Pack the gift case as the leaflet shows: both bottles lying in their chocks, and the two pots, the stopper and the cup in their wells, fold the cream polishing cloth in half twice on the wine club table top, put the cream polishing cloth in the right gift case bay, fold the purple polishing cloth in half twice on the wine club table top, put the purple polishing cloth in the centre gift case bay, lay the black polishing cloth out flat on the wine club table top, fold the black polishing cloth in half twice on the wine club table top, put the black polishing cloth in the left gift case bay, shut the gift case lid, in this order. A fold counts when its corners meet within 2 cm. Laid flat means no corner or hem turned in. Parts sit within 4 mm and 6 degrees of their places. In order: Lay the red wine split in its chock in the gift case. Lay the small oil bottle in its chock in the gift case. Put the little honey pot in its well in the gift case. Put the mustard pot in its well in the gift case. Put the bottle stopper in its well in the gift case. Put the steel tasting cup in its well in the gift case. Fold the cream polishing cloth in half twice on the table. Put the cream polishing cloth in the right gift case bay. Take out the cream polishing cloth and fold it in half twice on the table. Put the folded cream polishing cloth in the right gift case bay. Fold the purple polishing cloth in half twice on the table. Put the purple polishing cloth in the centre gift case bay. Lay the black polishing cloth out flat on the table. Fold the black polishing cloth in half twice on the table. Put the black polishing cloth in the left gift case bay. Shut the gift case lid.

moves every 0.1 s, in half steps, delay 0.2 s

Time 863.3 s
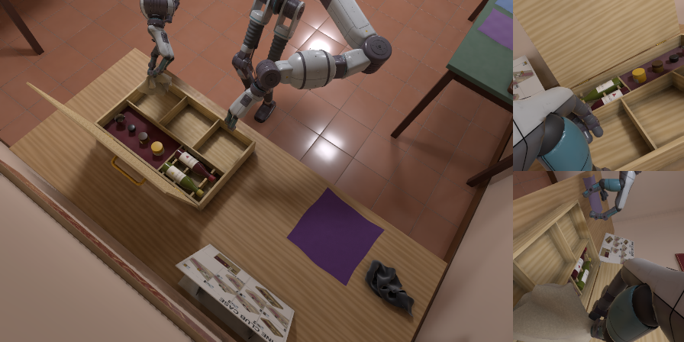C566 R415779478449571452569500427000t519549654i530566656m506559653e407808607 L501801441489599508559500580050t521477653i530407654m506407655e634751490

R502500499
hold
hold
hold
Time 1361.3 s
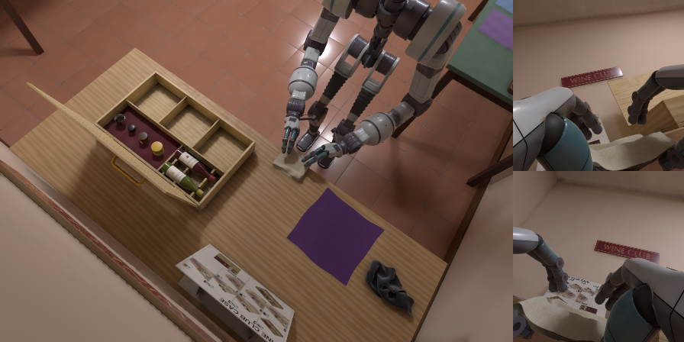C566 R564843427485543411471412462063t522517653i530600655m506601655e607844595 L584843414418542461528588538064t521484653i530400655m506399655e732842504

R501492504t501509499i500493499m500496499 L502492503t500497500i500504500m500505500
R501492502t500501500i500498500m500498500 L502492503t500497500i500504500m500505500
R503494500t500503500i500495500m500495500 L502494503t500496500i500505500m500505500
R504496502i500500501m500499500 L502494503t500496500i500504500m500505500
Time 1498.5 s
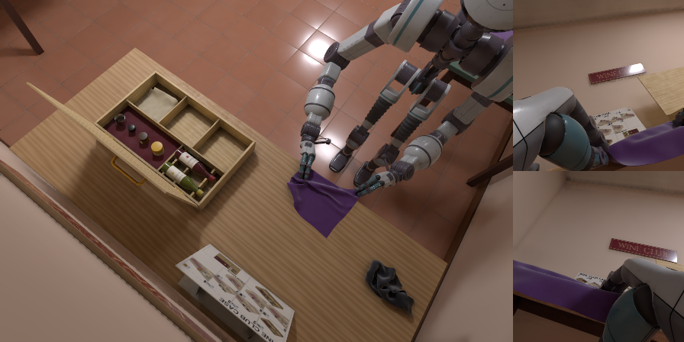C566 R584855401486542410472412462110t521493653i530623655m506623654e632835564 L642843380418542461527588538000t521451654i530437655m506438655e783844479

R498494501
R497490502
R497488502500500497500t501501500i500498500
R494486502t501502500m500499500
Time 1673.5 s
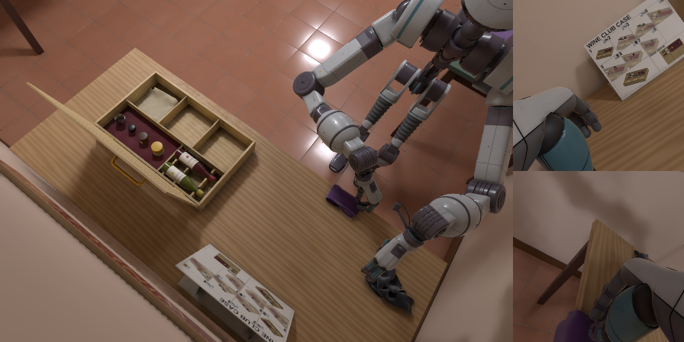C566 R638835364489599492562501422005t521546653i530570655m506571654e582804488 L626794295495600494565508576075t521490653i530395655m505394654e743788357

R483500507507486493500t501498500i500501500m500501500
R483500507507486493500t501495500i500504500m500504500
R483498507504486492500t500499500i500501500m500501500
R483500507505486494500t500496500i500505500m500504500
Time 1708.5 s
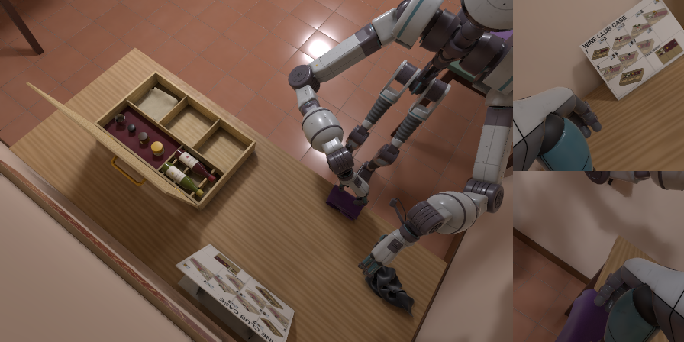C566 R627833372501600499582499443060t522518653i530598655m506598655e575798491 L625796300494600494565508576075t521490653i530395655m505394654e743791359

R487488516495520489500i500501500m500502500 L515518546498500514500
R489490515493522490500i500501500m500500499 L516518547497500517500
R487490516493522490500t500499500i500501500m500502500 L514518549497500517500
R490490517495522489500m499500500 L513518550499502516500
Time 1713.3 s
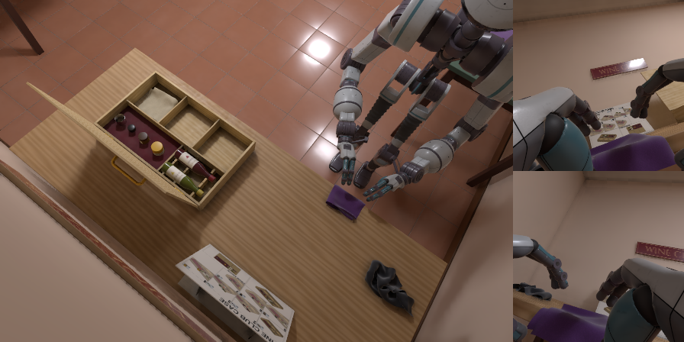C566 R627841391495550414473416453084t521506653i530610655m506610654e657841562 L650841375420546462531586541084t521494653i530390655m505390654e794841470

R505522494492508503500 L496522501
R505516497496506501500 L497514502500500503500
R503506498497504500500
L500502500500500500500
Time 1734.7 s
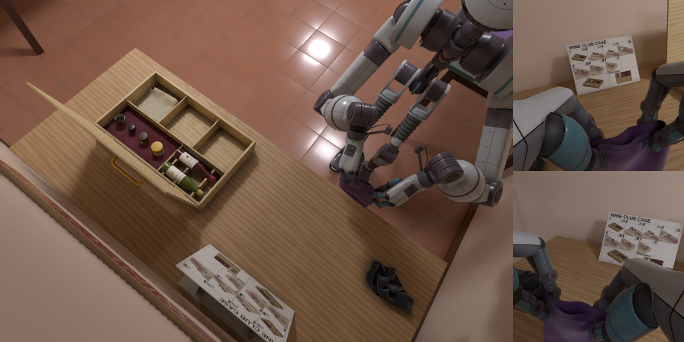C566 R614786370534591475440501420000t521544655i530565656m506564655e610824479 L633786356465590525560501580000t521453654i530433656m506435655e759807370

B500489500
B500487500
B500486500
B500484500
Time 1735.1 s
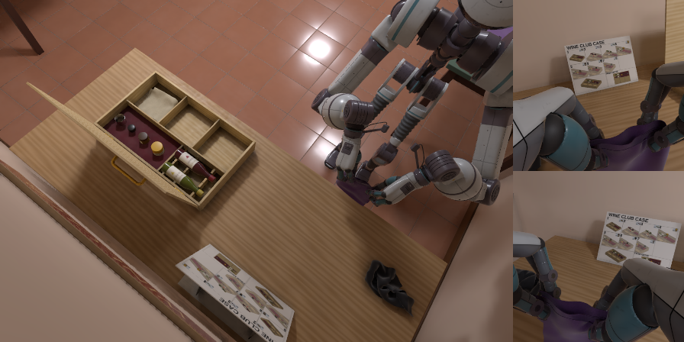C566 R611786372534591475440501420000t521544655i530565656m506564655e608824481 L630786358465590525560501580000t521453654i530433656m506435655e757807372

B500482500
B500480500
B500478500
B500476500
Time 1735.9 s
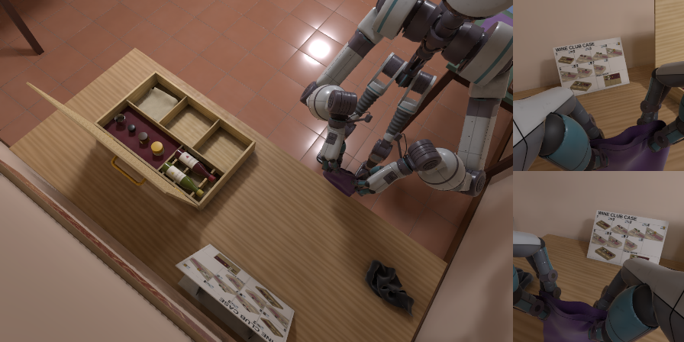C566 R597786382534591475440501420000t521544655i530565656m506564655e594824490 L616786367465590525560501580000t521453654i530433656m506435655e743807382

B500468499
B501467499
B501466500
L500500500 B500464500
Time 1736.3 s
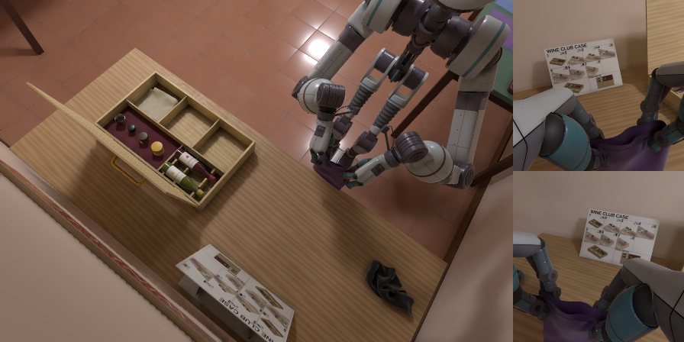C566 R586786389534591475440501420000t521544655i530565656m506564655e584824497 L606786375465590525560501580000t521453654i530433656m506435655e733807388

B500463500
B500462500
B500461500
B500460500
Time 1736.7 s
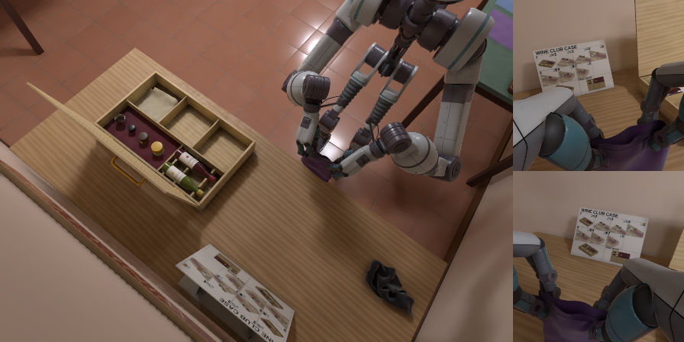C566 R574786398534591475440501420000t521544655i530565656m506564655e572824505 L593786383466590525560501580000t521453654i530433656m506435655e721807397

B500460500
B500459500
B500458500
B500458500
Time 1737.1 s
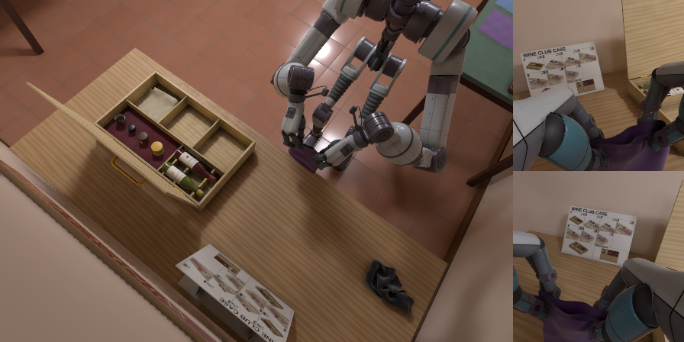C566 R560786407534591475440501420000t521544655i530565656m506564655e559824515 L580786393466591525560501580000t521453654i530433656m506435655e708807406

B500458500
B500457499
B501457499
B501457500
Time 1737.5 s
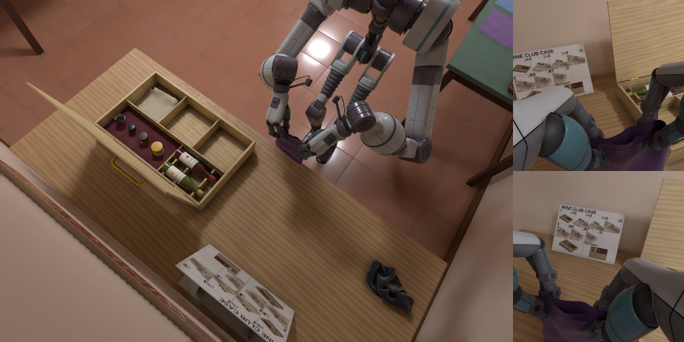C566 R546786417534591475440501420000t521544655i530565656m506564655e545824525 L566786403466591525560501580000t521453654i530433656m506435655e694807416

B500457500
B500457500
B500457500
B500457500
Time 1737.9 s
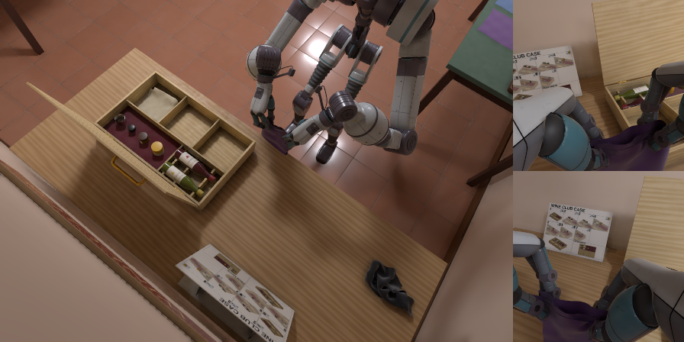C566 R531786428534591475440501420000t521544655i530565656m506564655e530824535 L551786413466591525560501580000t521453654i530433656m506435655e679807426

B500457500
B500458500
B500459500
B500460500
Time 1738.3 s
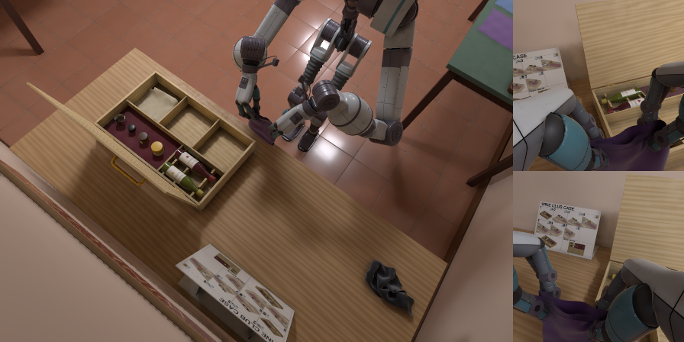C566 R517786438534591475440501420000t521544655i530565656m506564655e516824545 L536786423466591525560501580000t521453654i530433656m506435655e665807436

B500461500
B500462500
B500462499
B500463499
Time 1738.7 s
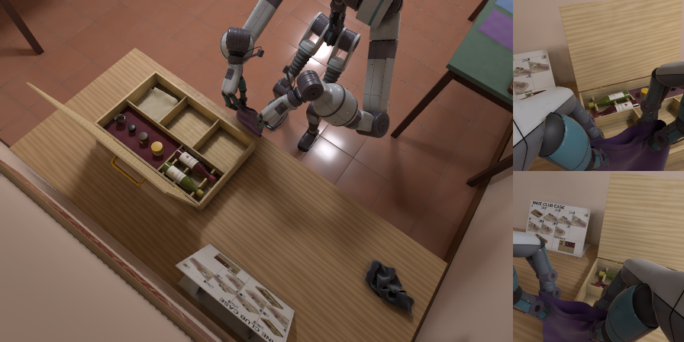C566 R504786447534591475440501420000t521544655i530565656m506564655e502824555 L523786432466591525560501580000t521453654i530433656m506435655e651807446

B501464500
B501466500
B500467500
B500469500
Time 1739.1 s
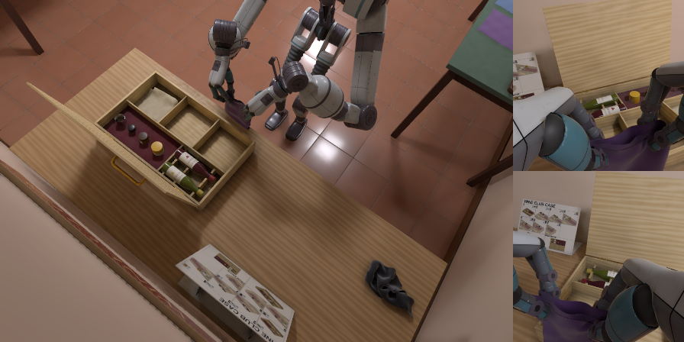C566 R491786456534591475440501420000t521544655i530565656m506564655e490824564 L510786441466591525560501580000t521453654i530433656m506435655e638807454

B500470500
B500472500
B500473500
B500475500
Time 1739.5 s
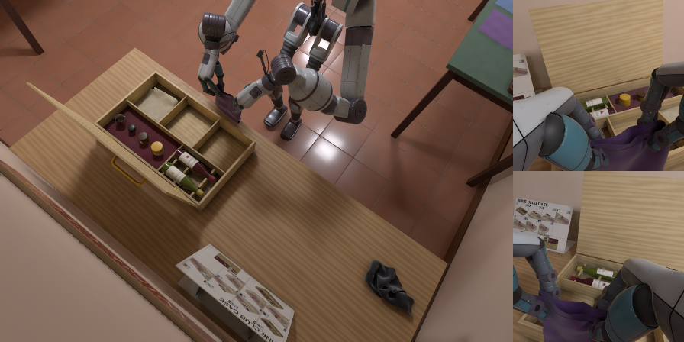C566 R481786463534591475440501420000t521544655i530565656m506564655e479824571 L500786449466591525560501580000t521453654i530433656m506435655e628807462

B500476500
B500478500
B500480500
B500483500
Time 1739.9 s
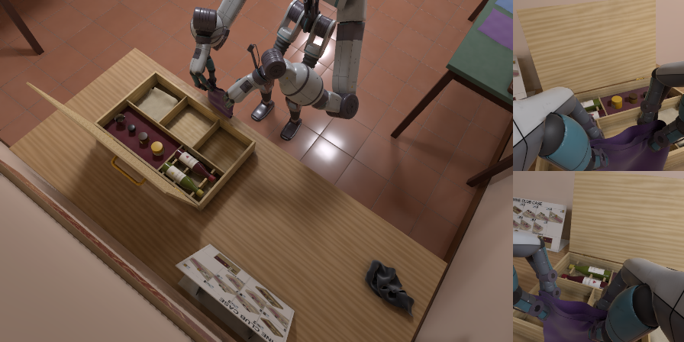C566 R472786469534591475440501420000t521544655i530565656m506564655e470824577 L492786454466591525560501580000t521453654i530433656m506435655e619807468

B500484500
B500486500
B500488500
B500490500
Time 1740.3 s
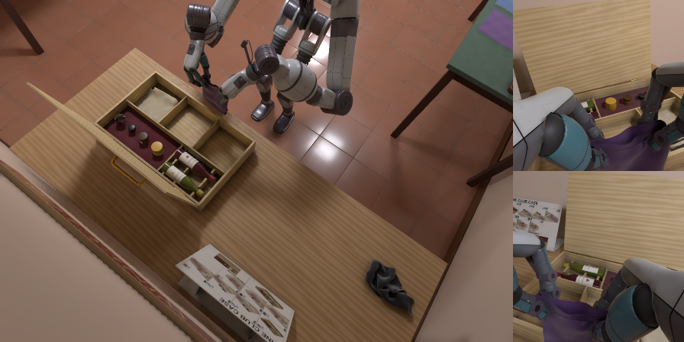C566 R466786473534591475440501420000t521544655i530565656m506564655e464824582 L486786458466591525560501580000t521453654i530433656m506435655e613807472

B500492500
B500494500
hold
hold
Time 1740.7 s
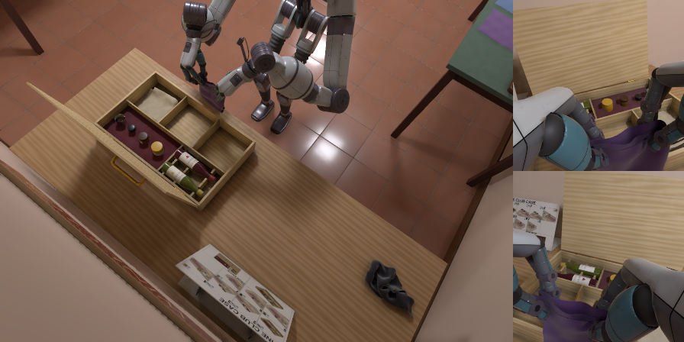C566 R463786476534591475440501420000t521544655i530565656m506564655e460824584 L483786461466591525560501580000t521453654i530433656m506435655e609807475

hold
R498500497 L498500497
R492500496500498500500 L492500496
R484500494 L487498495499502498500
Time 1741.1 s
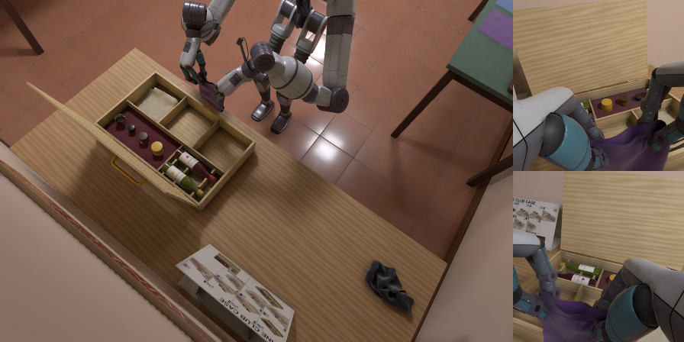C566 R463786476534591475440501420000t521544655i530565656m506564655e460824584 L482786461466591525560501580000t521453654i530433656m506435655e609807475

R481500494501498502500 L484498494
R483498493501498502500 L481498494499502498500
R484498494 L481500491
R483500493500496500500 L481498491500502500500
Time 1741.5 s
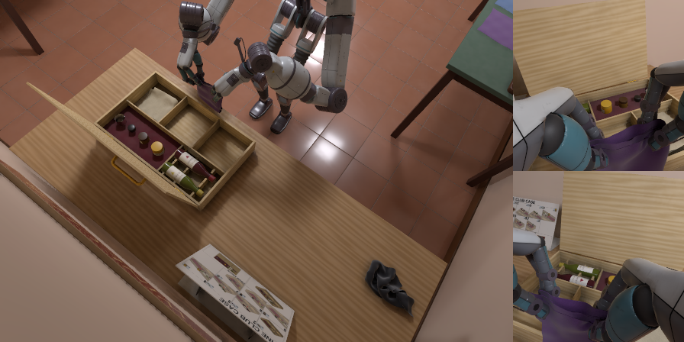C566 R460786475534591476441501419000t521544655i530565656m506564655e459823584 L480785460467591525561501579000t521453654i530433656m506435655e606806474

R481500491500496503500 L484498492500502500500
R480500492 L483500493499502498500
R479502495501498502500 L481502494499502498500
R479506495501498502500 L479504495499502498500
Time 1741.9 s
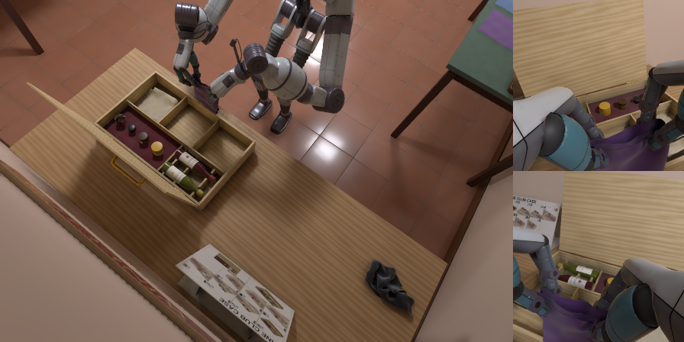C566 R456786473533591477443500418000t521544655i530565656m506564655e457822584 L476785458468591525562500578000t521453654i530433656m506435655e603805474

R479506495501498502500 L480506497499502498500
R480506497501498502500 L480506497499502498500
R480506497501498502500 L479506495499502498500
R482506495501498502500 L481506494497502500500
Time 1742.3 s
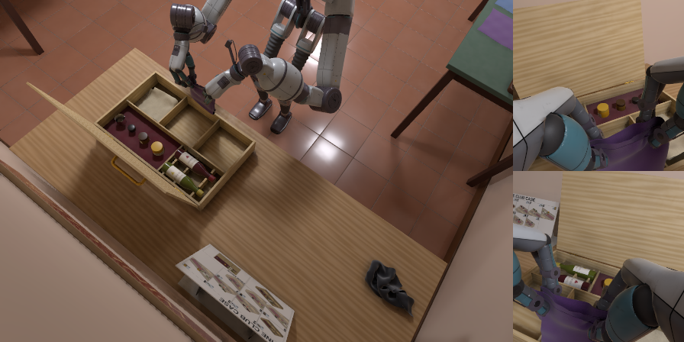C566 R452786472533592478444500417000t521544655i530565656m506564655e454821584 L472786457469592525563500577000t521453654i530433656m506435655e599804473

R482508495501498502500 L482506495497502500500
R485510496500498503500 L485510496499502498500
R489514495501498502500 L489514498499504498500
R493518497501498502500 L494518499
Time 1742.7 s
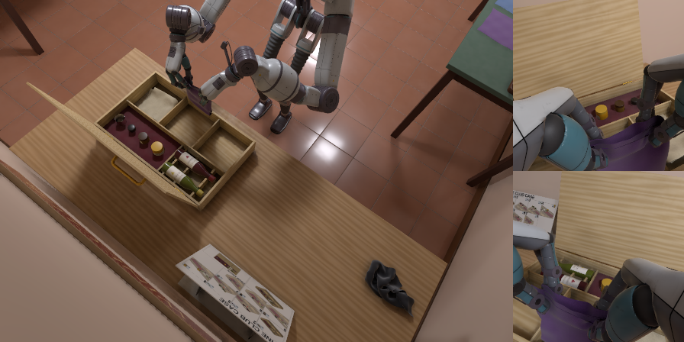C566 R448788471532593480446501416000t521544655i530565656m506564655e453820584 L468787456471592525565500576000t521453654i530433656m506435655e596804473

R497518500501496502500 L497520500
R500520503 L500522500499502498500
R500520503 L501520502
R501522502500498500500 L501522502499502498500
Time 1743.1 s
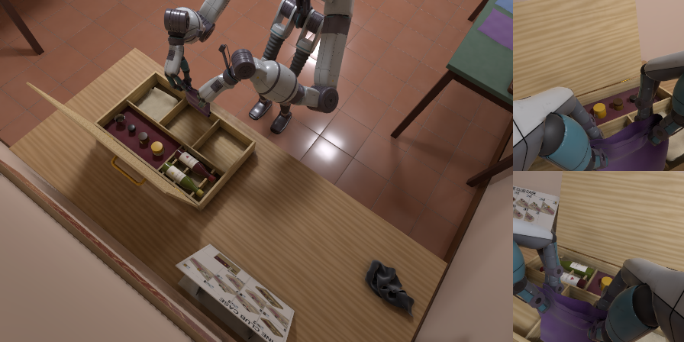C566 R447792471531593481448500415000t521544655i530565656m506564655e452820586 L467791456472593525566500575000t521453654i530433656m506435655e596804473

R503522500501496502500 L500522503500502500500
R503522500 L500522503500502500500
R503522500 L501522502499502498500
R501524502 L501524502
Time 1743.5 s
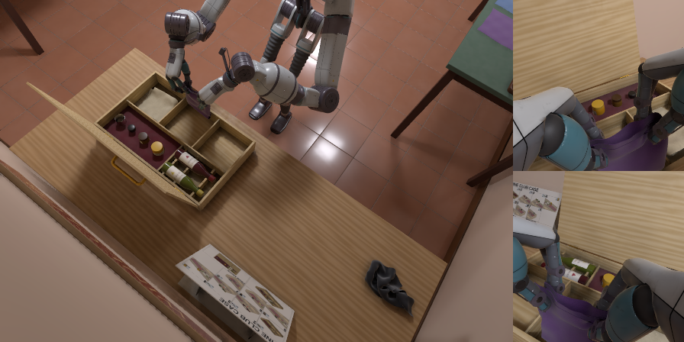C566 R447796471531593482449501414000t521544655i530565656m506564655e453822588 L467796456473593525567500574000t521453654i530433656m506435655e597806474

R500524503501498502500 L501524502
R500526503 L501526502500502500500
R501524502 L501524502
R501526502 L502524503497502500500
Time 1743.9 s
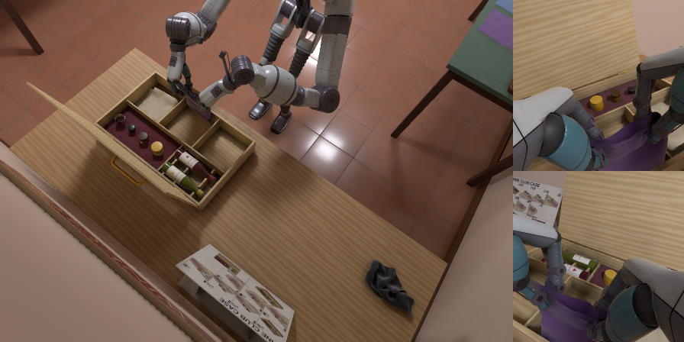C566 R447801472530594483450501413000t521544655i530565656m506564655e454823591 L467801457474593524568500573000t521453654i530433656m506435655e598808476

R501524502501498502500 L501524504
R501520502 L502520503
R500512500 L501514502
R500506500 L502506499
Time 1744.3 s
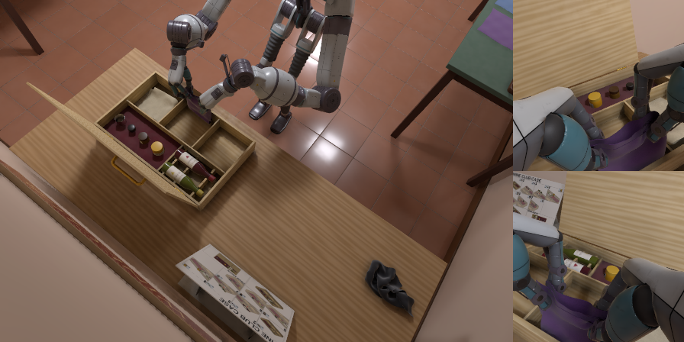C566 R448806472530594484451501413000t521544655i530565656m506564655e455825593 L467806457475594523569501573000t521453654i530433656m506435655e600810477

hold
hold
hold
R498504501 L499502498500502497500
R497506500 L498506497
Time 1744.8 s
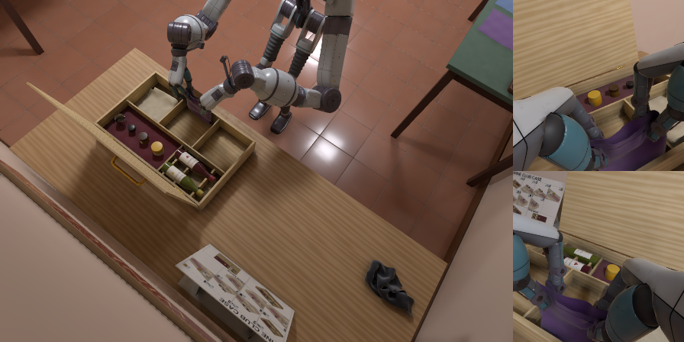C566 R448807472530594484451501413000t521544655i530565656m506564655e456826594 L468807457474594523569501573000t521453654i530433656m506435655e601810478

R495510496503500500500 L495510496500502497500
R497510495503498500500 L493512497502500496500
R497510495503498500500 L492512496502500496500
R494512495503498500500 L492512496502502496500
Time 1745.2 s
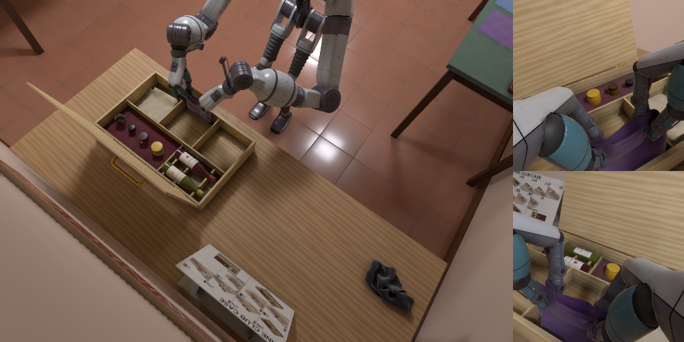C566 R447809472530594485451501413000t521544655i530565656m506564655e456826594 L467808457477594524570499572000t521453654i530433656m506435655e600810478

R493510493503498500500 L492510496502502496500
R493508490504498499500 L491508491499502496500
R495506489504498499500 L490508490499502496500
R494508487504498499500 L491506487502504496500
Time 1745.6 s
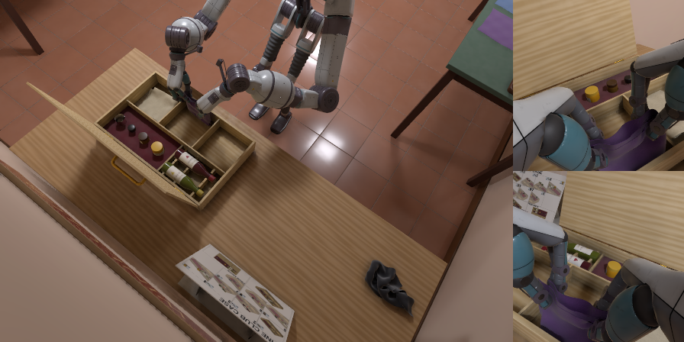C566 R446811470530595487452503412000t521544655i530565656m506564655e455825594 L466811456480594526570496571000t521453654i530433656m506435655e598809477

R492506489503498500500 L490504485
R491506487503498500500 L490504485500502497500
R490506485504498499500 L489508488500502497500
R490506485 L489508488502502496500
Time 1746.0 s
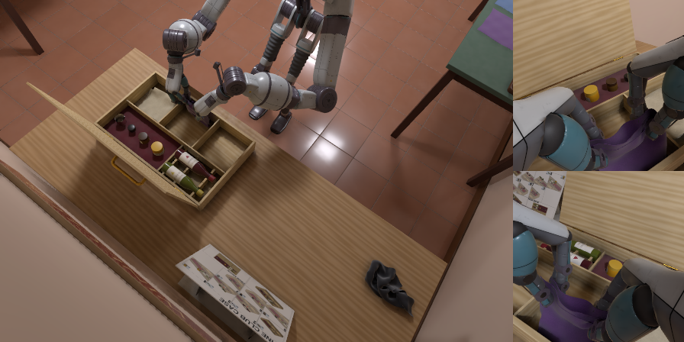C566 R445812468530595490454506412000t521544655i530565656m506564655e454823591 L464812453482595527572493570000t521453654i530433656m506435655e595808476

R488506486502498499500 L490508485
R491508487502496499500 L490506485500502497500
R491508487 L491508487
R490508485501498502500 L491510487500502500500
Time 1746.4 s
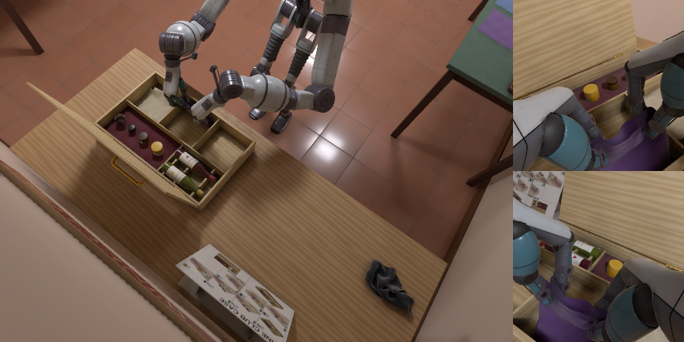C566 R442814465531595493455508411000t521544655i530565656m506564655e453822588 L462814450485595528572491569000t521453654i530433656m506435655e592806475

R490510485501498502500 L491512487500502500500
R490508485501498502500 L491510487499502498500
R491510487 L491510487499502498500
R491510487501498502500 L491510487499502498500
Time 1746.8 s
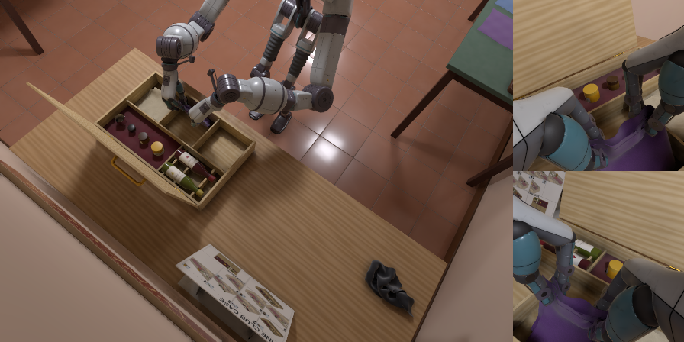C566 R440815462531595495457509410000t521544655i530565656m506564655e452820586 L460816448486595529573490567000t521453654i530433656m506435655e590806475

R489510488 L492510489
R488508486500498500500 L491510487500502500500
R489510488500498500500 L491512487499502498500
R491512487501498502500 L489510488
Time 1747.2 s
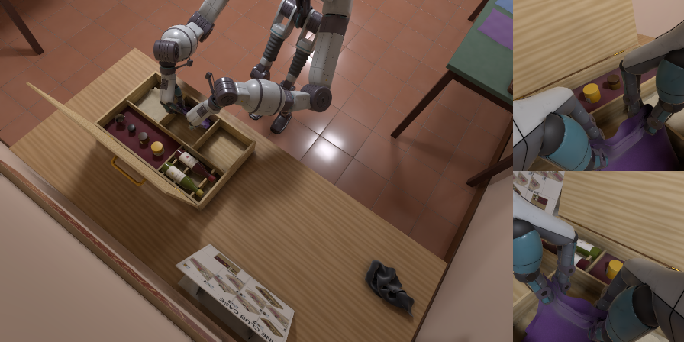C566 R438817460530595496458510410000t521544655i530565656m506564655e451819584 L458818445488595528574490567000t521453654i530433656m506435655e588805475

R492514489500498503500 L490512490497502500500
R493514490498500504500 L493512490
R494514492498500504500 L495512489496502501500
R493512490498498504500 L493512490e502496496
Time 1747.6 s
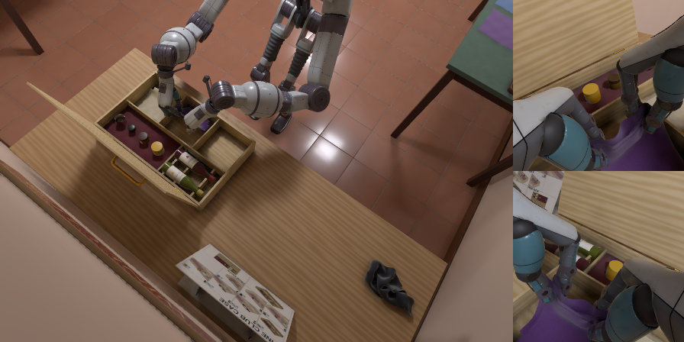C566 R436820457530595497459510409000t521544655i530565656m506564655e451818583 L456820443489595528575490565000t521453654i530433656m506435655e586804474

R493514490498498504500 L493514490496502501500
R493514490 L493514490
R495512493500500503500 L495512493
R497506495 L497506495498500501500
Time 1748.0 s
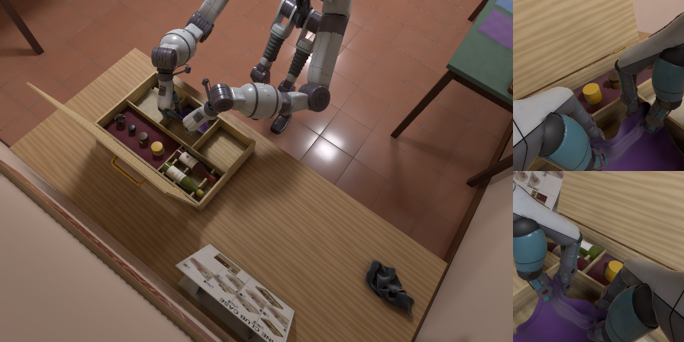C566 R435823455527596496460507409000t521544655i530565656m506564655e451818583 L454823441489596525576492565000t521453654i530433656m506435655e586804474

hold
L500500500
hold
hold
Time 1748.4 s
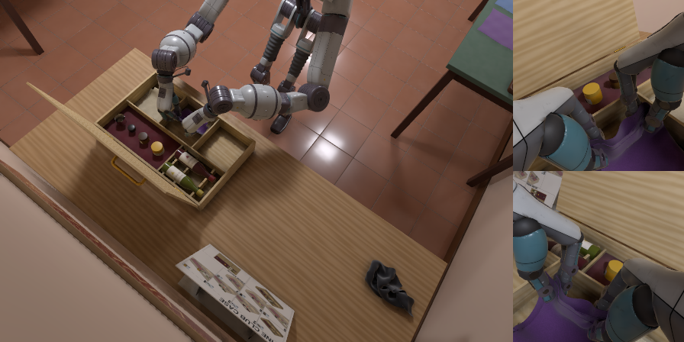C566 R434824454526596496460507409000t521544655i530565656m506564655e452818582 L454824440489596525576492565000t521453654i530433656m506435655e585804474

hold
R500502500 L500502500
R501504502 L501506502
R502508503 L503508500
R502510503503498500500 L503510500499500498500
R502512503 L503510500
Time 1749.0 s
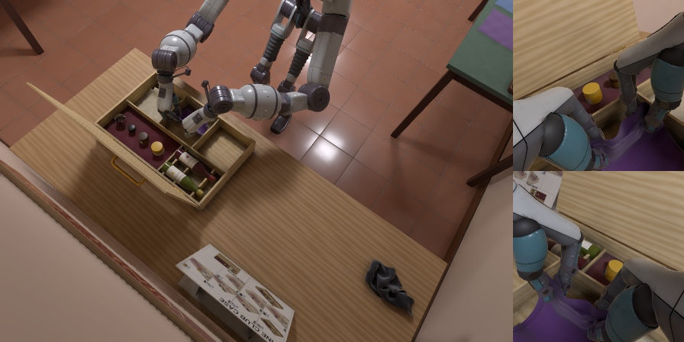C566 R435825454526596496460507409000t521544655i530565656m506564655e452818582 L454825440489596525576493565000t521453654i530433656m506435655e586804474

R500510503502500499500 L504510502502500499500
R500512503502500499500 L504510502502500499500
R501510502502500499500 L503510500
R501512502 L502510499
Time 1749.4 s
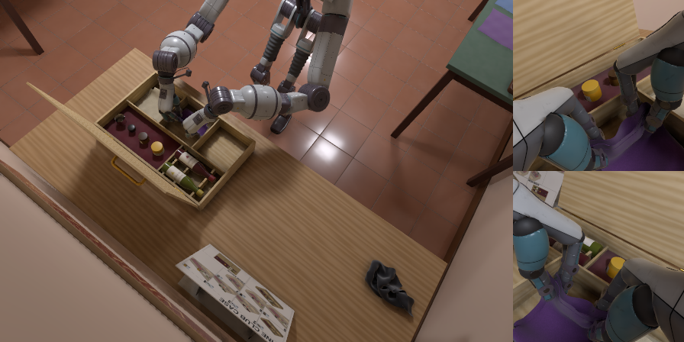C566 R435827455527596497460508409000t521544655i530565656m506564655e452819583 L454827440489596525576492565000t521453654i530433656m506435655e586805475

R500512500502500499500 L502512499502500499500
R499512498 L502512499
R499510498503500500500 L499512498500500497500
R498508501 L499508498
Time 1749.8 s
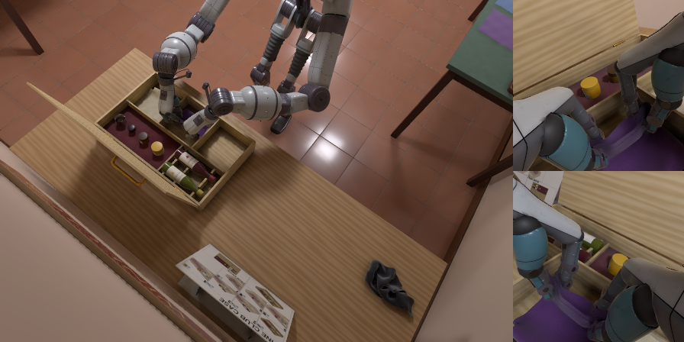C566 R435829455527596498461509409000t521544655i530565656m506564655e452819583 L455829441490596525576491565000t521453654i530433656m506435655e586805475

L500504500
R498502501
L502502499
hold
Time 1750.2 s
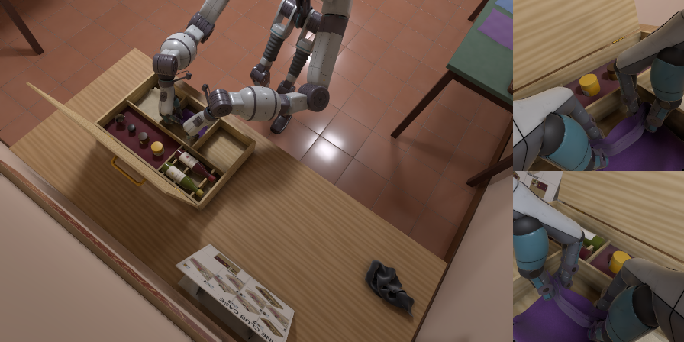C566 R435831455527596499461510409000t521544655i530565656m506564655e452819583 L454831440491596526576490565000t521453654i530433656m506435655e586806476

R500500500
hold
R501494502 L501494502
R502488503 L502488503
R501482504497500500500 L503482505500500503500
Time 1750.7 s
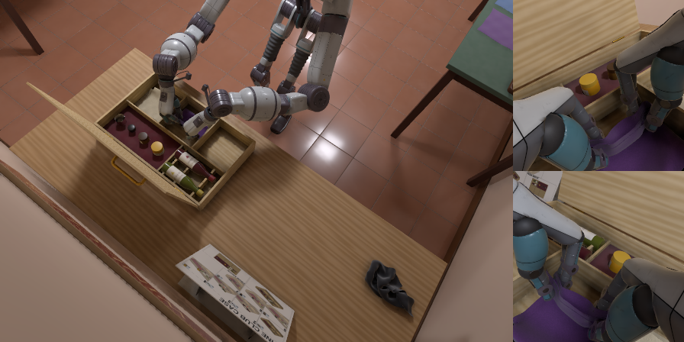C566 R435831455527596499460510409000t521544655i530565656m506564655e453819583 L455831440491596526576490565000t521453654i530433656m506435655e586806476

R502480506 L505478504
R502478506498500501500 L505478507500500503500
R502476506497502502500 L503476505
R505478507 L505480507500500503500
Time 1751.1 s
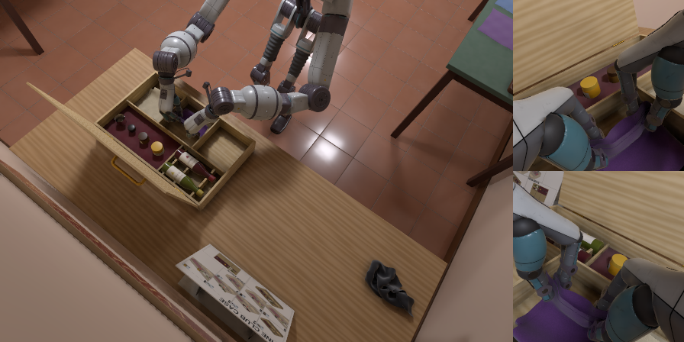C566 R436827456527596498460509409000t521544655i530565656m506564655e452819584 L455827441489596525576491565000t521453654i530433656m506435655e587806475

R507480510497502500500 L506476508500498503500
R510478510 L508478511
R509480513499502498500 L509478513501498502500
R509480513498502497500 L511478512501498502500
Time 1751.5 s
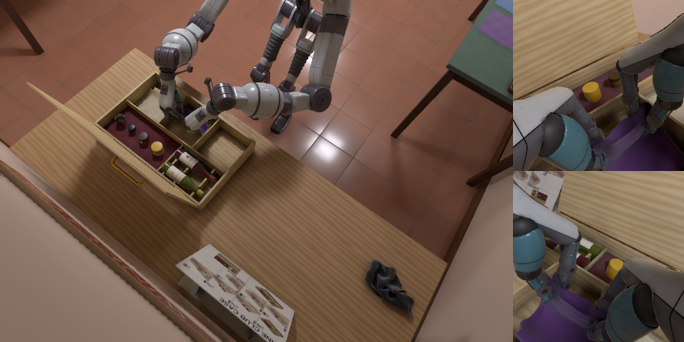C566 R437823457527596495459507409000t521544655i530565656m506564655e452819584 L456823443487596525575493566000t521453654i530433656m506435655e588805475

R509480513 L512480511501498502500
R511478512499502498500 L511478512501498502500
R511478512499502498500 L511480512501498502500
R510480515499502498500 L510480515501496504500
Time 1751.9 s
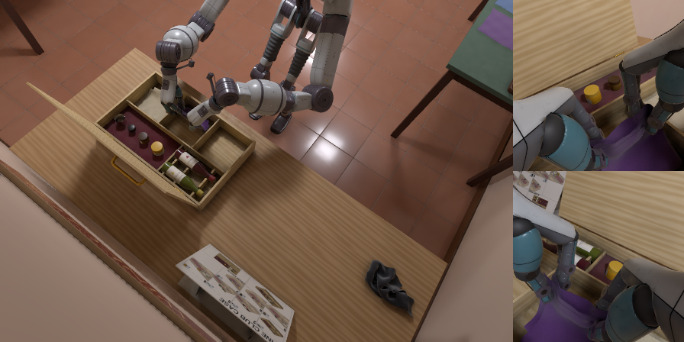C566 R439818460528596493458506409000t521544655i530565656m506564655e452820586 L458818445486596525574494567000t521453654i530433656m506435655e590806475

R510482515496504498500 L512484516
R512482516 L513484518501498504500
R513482518497504500500 L513482518501496504500
R513482518497504500500 L513484518500496503500
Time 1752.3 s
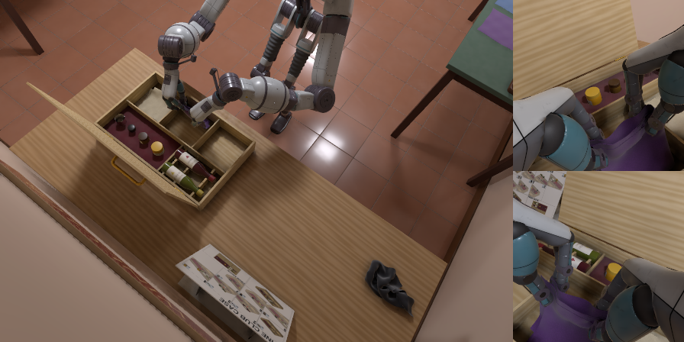C566 R441814463529595490456504410000t521544655i530565656m506564655e453821588 L461814448483595525573496568000t521453654i530433656m506435655e593807475

R514486520494504499500 L513484518500496503500
R511486519 L514486517500498503500
R511488519497502500500 L514486517499498506500
R512488516497502500500 L513486515501496504500
